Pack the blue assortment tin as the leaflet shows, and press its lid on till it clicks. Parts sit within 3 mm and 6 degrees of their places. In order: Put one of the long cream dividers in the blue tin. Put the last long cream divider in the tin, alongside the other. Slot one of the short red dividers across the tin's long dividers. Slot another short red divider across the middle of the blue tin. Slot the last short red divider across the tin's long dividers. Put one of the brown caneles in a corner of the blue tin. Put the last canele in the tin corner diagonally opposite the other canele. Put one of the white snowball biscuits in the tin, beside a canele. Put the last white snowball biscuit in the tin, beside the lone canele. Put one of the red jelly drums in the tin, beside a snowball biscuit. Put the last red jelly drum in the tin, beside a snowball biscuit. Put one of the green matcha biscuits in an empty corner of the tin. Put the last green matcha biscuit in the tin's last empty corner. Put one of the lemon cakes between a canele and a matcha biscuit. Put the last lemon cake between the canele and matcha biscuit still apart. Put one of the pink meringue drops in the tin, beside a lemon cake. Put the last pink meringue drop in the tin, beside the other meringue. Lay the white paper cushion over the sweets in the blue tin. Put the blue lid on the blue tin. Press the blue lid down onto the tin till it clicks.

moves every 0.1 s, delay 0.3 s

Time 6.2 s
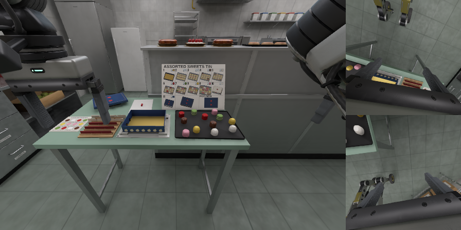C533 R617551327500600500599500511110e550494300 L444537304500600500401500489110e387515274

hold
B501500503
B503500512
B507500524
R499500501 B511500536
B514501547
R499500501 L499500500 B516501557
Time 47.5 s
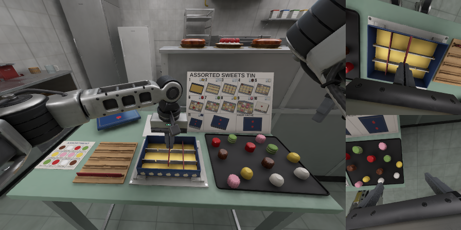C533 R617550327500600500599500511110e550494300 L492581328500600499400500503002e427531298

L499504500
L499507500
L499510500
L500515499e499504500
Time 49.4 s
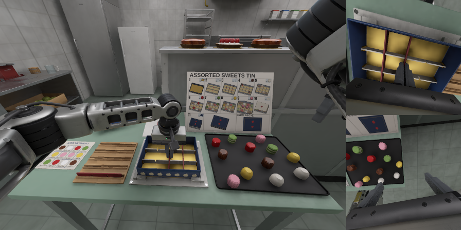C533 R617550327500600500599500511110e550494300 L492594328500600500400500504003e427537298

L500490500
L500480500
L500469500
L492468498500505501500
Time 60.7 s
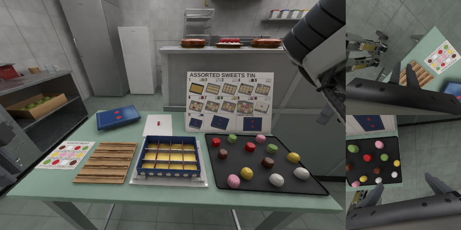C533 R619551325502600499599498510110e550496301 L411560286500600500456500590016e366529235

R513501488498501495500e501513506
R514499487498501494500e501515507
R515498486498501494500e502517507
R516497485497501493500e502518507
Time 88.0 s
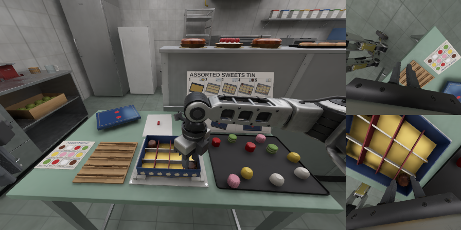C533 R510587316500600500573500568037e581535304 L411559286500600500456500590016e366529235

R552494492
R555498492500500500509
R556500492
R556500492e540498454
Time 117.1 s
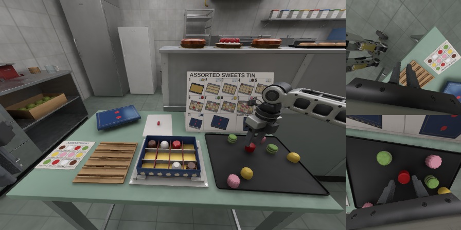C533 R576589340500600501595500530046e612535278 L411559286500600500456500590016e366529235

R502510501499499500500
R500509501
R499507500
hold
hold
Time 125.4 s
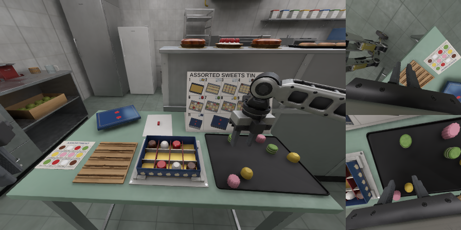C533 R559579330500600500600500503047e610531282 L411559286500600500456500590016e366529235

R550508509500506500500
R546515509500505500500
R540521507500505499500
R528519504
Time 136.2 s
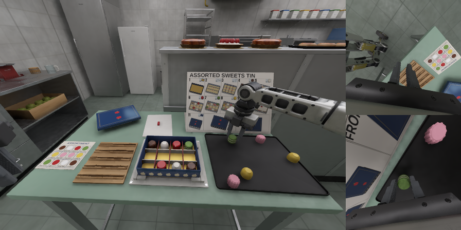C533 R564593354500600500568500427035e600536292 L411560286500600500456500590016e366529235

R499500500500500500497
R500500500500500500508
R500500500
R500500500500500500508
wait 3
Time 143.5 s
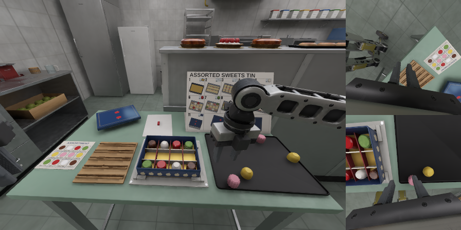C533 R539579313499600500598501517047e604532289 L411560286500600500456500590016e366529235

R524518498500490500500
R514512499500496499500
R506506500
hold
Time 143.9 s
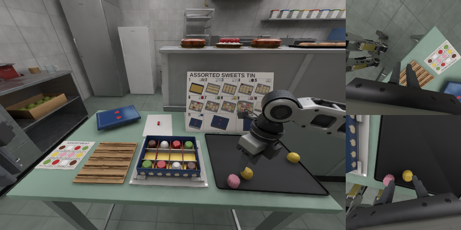C533 R556586312499600500589501545047e616534273 L411560286500600500456500590016e366529235

hold
hold
R499507501
R499514501
R499514500
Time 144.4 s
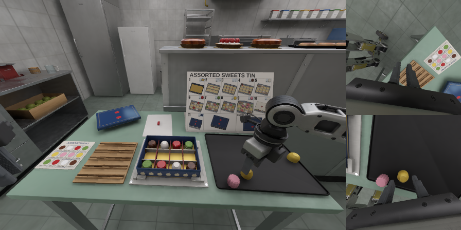C533 R559589312500600500588500547047e617535270 L411560286500600500456500590016e366529235

R500511499
hold
hold
R500500500
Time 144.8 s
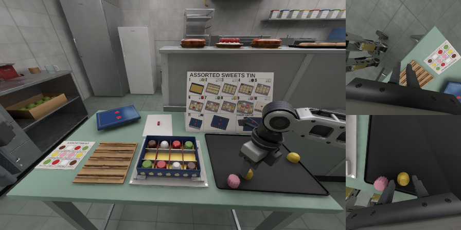C533 R558593312500600500588500547047e617536270 L411560286500600500456500590016e366529235

R500500500500500500487
hold
hold
hold
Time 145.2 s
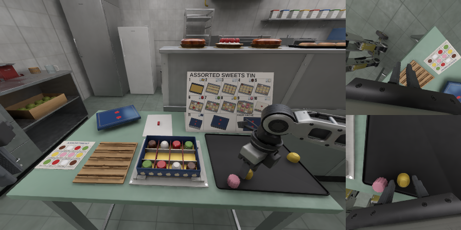C533 R558594312500600500588500547047e617536270 L411560286500600500456500590016e366529235

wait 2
R500500500500500500497
R500500500500500500509
hold
R500500500500500500497
R500500500500500500509
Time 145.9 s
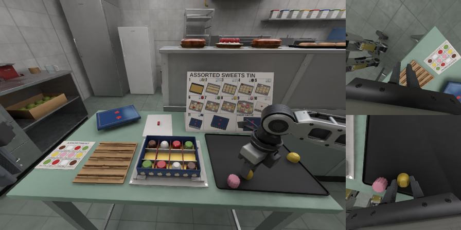C533 R558594312500600500588500547033e617536270 L411560286500600500456500590016e366529235

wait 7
R500495500
R500489500
R500480500e501491500
R498472500500499500500
R486468503500496500500
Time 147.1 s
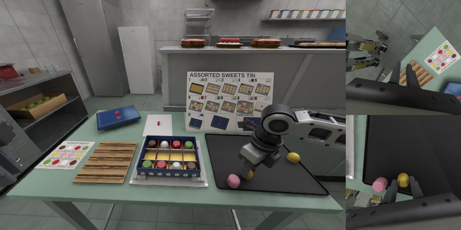C533 R558594312500600500588500547032e617536270 L411560286500600500456500590016e366529235

R471470506500493500500
R457479509500490500500
R449489511500488500500
R446496512500486500500
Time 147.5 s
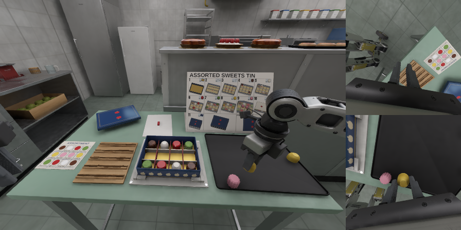C533 R556583312500600500587500549032e616533272 L411560286500600500456500590016e366529235

R445499512500486500500e458495540
R445500512500487500500
R445500512501487500500
R445501511500486500500
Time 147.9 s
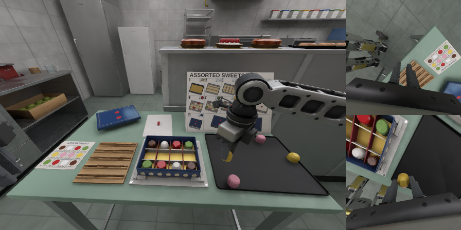C533 R535577317500600500577500563032e602531290 L411560286500600500456500590016e366529235

R444500511500486501500
R444500511500486501500
R445500511501486501500e447496513
R445501511501487500500e447495508
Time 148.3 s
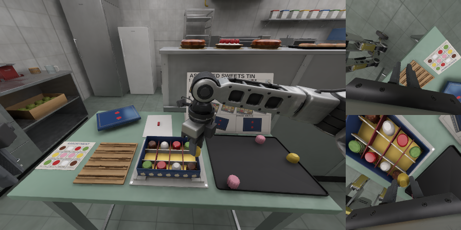C533 R511577321501600500563500578032e581531305 L411560286500600500456500590016e366529235

R447501512501488500500 Le500500500
R456505510501491501500
R469510507501494501500
R484517505
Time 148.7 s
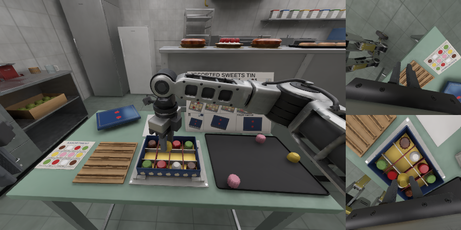C533 R487576326501600500546500589032e557528311 L411559286500600500456500590016e366529235

R495519503
R500517501
R501512500
hold
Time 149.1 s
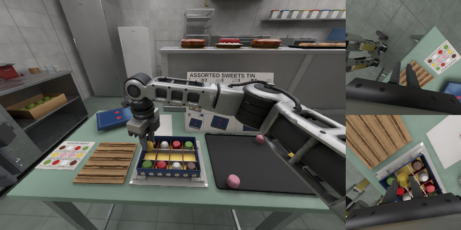C533 R473581329501600500537499593032e542530310 L411560286500600500456500590016e366529235

hold
R500500500
hold
R500502500
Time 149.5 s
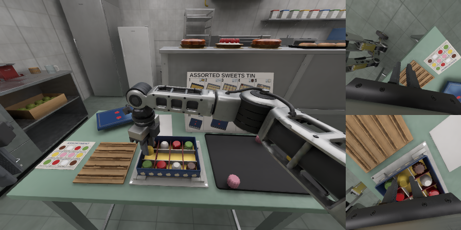C533 R473586329500600501537499593032e543533311 L411560286500600500456500590016e366529235

R500507501499500500500
R500513501
R500514501
R500511500
R500505500500501500500
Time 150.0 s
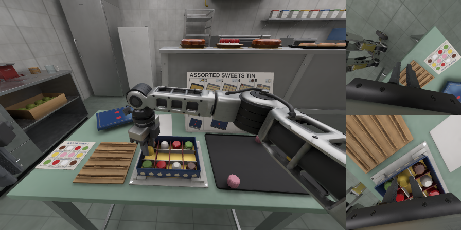C533 R473588329500600500537500593032e542534311 L411560286500600500456500590016e366529235

R500502500
hold
hold
R500500500500500500507
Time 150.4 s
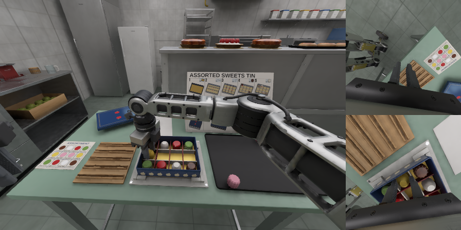C533 R473592329500600500538500593032e542536310 L411560286500600500456500590016e366529235

hold
hold
hold
R500498500
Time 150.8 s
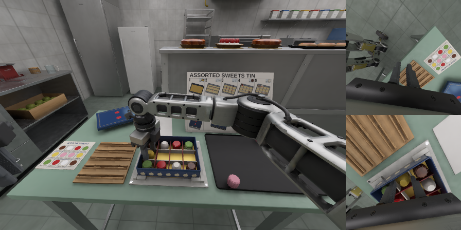C533 R473592329500600500538500593039e542536310 L411560286500600500456500590016e366529235

R500494500
R500485500
R500476500
R510474500
R527480499
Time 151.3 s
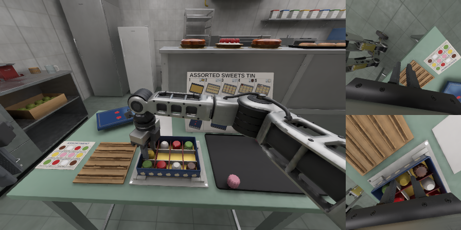C533 R473590329500600500538500593039e542536310 L411560286500600500456500590016e366529235

R543488500
R551494499e551496497
R554498499499500500507e554498493
R555499499e553499489
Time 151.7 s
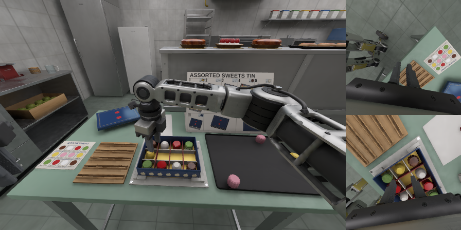C533 R480581329500600500538500593039e548532311 L411560286500600500456500590016e366529235

R554500498
R554500498
R554500499
R554499499
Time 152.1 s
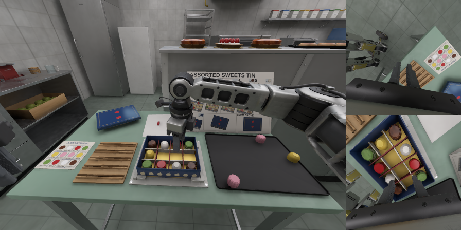C533 R504579329499600500538500593046e570531308 L411560286500600500456500590016e366529235

R554500499
R555500499500500500500
R555500499
R554500500e531499468
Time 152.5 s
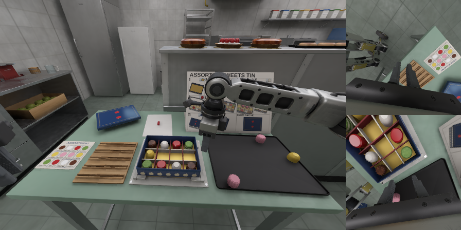C533 R527579328500600500538500593046e590532300 L411559286500600500456500590016e366529235

R553500500e528498468
R553500500e524498468
R554500499
R554500499
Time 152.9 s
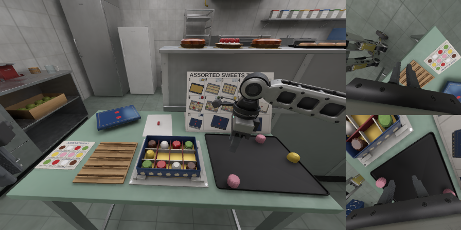C533 R551579328499600500538500593046e606532286 L411560286500600500456500590016e366529235

R554501499
R554501499
R554502499
R554505500
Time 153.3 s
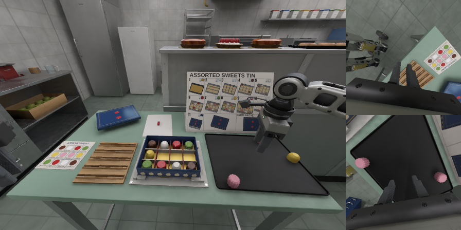C533 R574580328499600500538500593046e616532272 L411560286500600500456500590016e366529235

R551511500
R544518500
R534520500
R521516500
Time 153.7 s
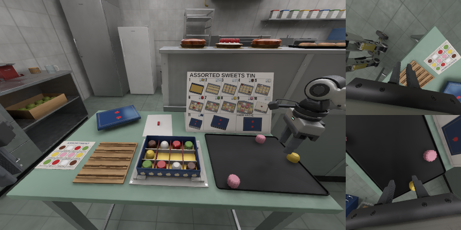C533 R598581328499600500538501593046e621533261 L411560286500600500456500590016e366529235

R511509500
R504504500
hold
hold
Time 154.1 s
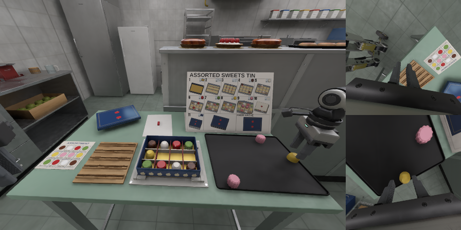C533 R610589328499600500538501593046e622534257 L411560286500600500456500590016e366529235

hold
R500506500500499500500
R501513500
R501514500500500499500
R501510500
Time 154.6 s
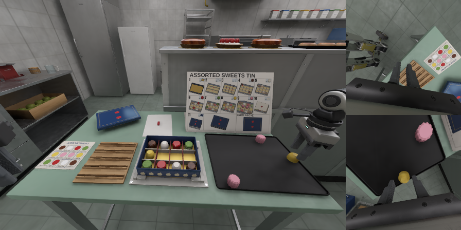C533 R611589328500600500538500593046e622534257 L411560286500600500456500590016e366529235

R501505500
hold
R500500500
R500500500500500500488
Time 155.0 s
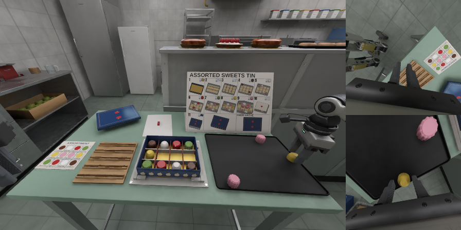C533 R611594328500600500537500593046e622534257 L411560286500600500456500590016e366529235

hold
R500500500
hold
hold
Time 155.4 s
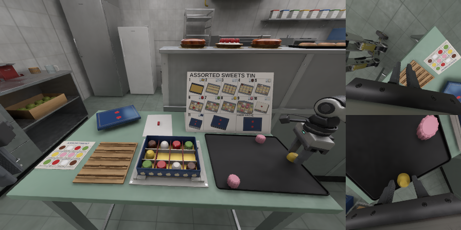C533 R611595328500600500537500593035e622534257 L411560286500600500456500590016e366529235

hold
R500500500500500500497
R500500500500500500496
hold
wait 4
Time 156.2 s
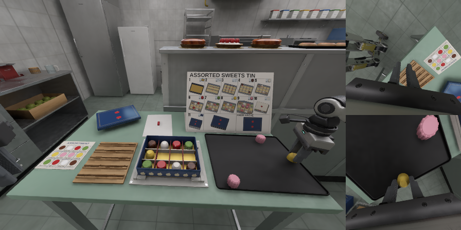C533 R611595328500600500537500593031e622534257 L411560286500600500456500590016e366529235

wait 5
R500496500
R500490500
R500479500
R498471500
R486468500
R471470500
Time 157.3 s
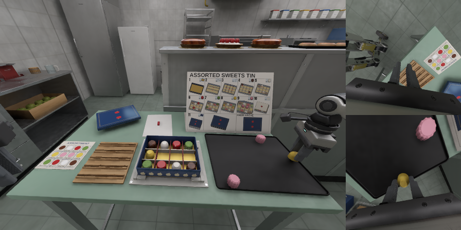C533 R611592328500600500537500593031e622534257 L411560286500600500456500590016e366529235

R456480500
R447490500e495496516 Le501500500
R443497500e493497520
R443499501e490498523
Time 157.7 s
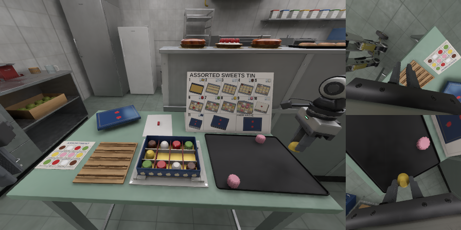C533 R603579328501600500537500593031e622533258 L411560286500600500456500590016e366529235

R442501501500500501500e488499527
R442500501
R442500500
R443500500
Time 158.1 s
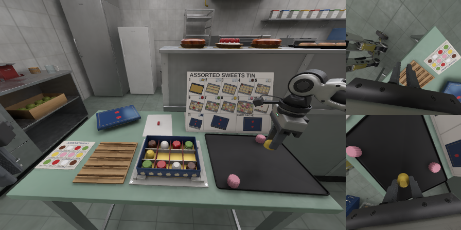C533 R578577328501600500537500593031e619532267 L411560286500600500456500590016e366529235

R443499501
R443499500e469497535
R443500500e466496534
R443500501e463496532
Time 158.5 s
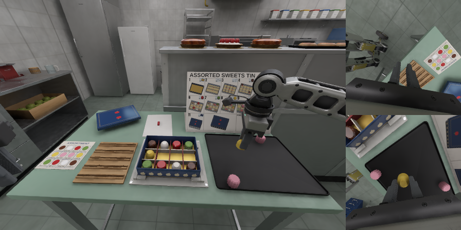C533 R553577328500600500537500593031e610532281 L411560286500600500456500590016e366529235

R444501501
R446503500
R455506499
R468510499
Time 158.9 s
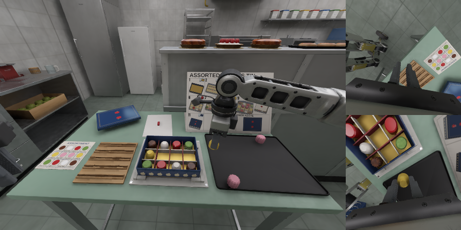C533 R529577328500600500537500593031e595530296 L411560286500600500456500590016e366529235

R483515500
R495519500
R500517500
R501511500
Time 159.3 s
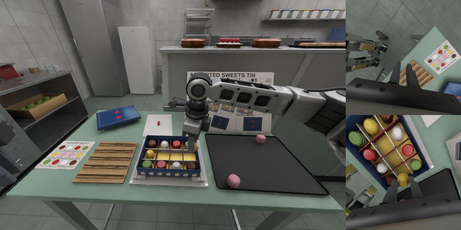C533 R511580328500600500537500593031e580531305 L411559286500600500456500590016e366529235

R500505500
hold
R500500500
hold
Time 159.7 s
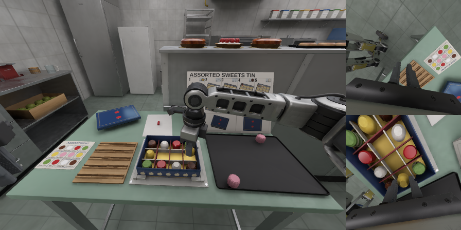C533 R511586328500600500537500593031e579535305 L411559286500600500456500590016e366529235

R501501500
R501506500
R501512500
R501513500
R501510500
R501505500
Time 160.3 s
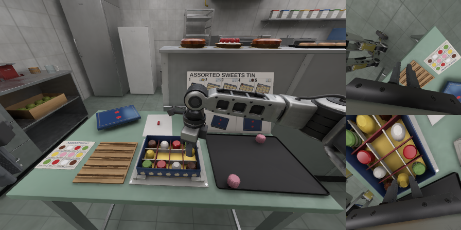C533 R511588328500600500537500593031e580535305 L411559286500600500456500590016e366529235

R500502500
hold
hold
hold
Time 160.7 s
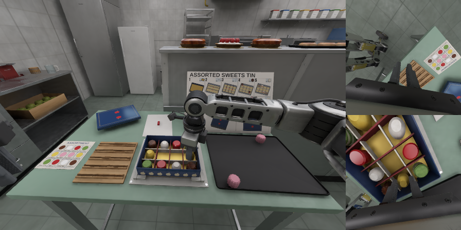C533 R511592328500600500537500593031e580538305 L411559286500600500456500590016e366529235

R500500500500500500509
hold
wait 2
R500498500
R500493500
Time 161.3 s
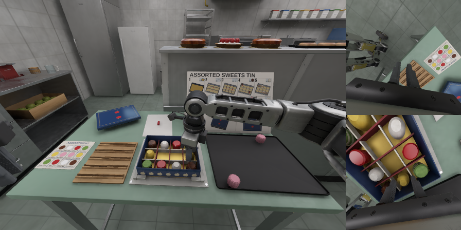C533 R511592328500600500537500593040e580538305 L411559286500600500456500590016e366529235

R500485500
R500476500e499486501
R509474503e507485498
R525479508e519489491
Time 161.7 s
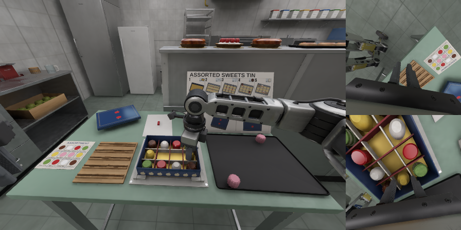C533 R511590328500600500537500593040e580537305 L411559286500600500456500590016e366529235

R539487511e529495485
R547494514e531498482
R549498514500500500507e529499481
R549500515
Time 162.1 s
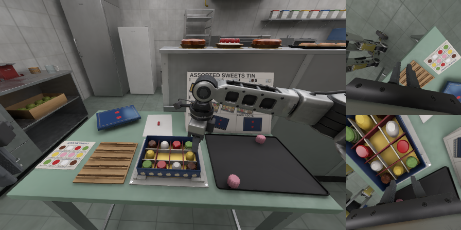C533 R519581330500600500537500593040e584532303 L411560286500600500456500590016e366529235

R550500515
R550500515
R550500515
R550501515
